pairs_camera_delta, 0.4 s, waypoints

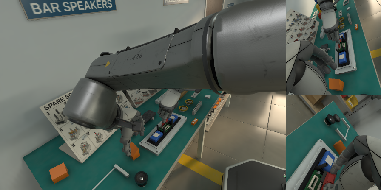R 115 116 742, -11 78 61, -63 42 -65, 9, tips 16 33 134, 17 69 135, 7 47 74, -11 44 66. L -25 143 463, 11 86 49, -30 50 -81, 66, tips 12 -10 134, 26 -92 135, 7 -92 135, -11 -44 71. Base. Camera 565, -11 -87 -49

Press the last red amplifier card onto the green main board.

R: position x=+2 y=+1 z=-1 rotation rx=+5.5 ry=-3.8 rz=+5.5 grip=-9 thumb thumb_x=+1 thumb_y=+5 thumb_z=-1 index index_x=+1 index_y=-5 index_z=-1 middle middle_x=+0 middle_y=+0 middle_z=+0 ring ring_x=+0 ring_y=+0 ring_z=+0 | L: position x=+0 y=+0 z=+0 grip=+1 thumb thumb_x=+0 thumb_y=+0 thumb_z=+0 index index_x=+0 index_y=+0 index_z=+0 middle middle_x=+0 middle_y=+0 middle_z=+0 ring ring_x=+0 ring_y=+0 ring_z=+0 | base forward=+0 left=+0 turn_left=+0.0
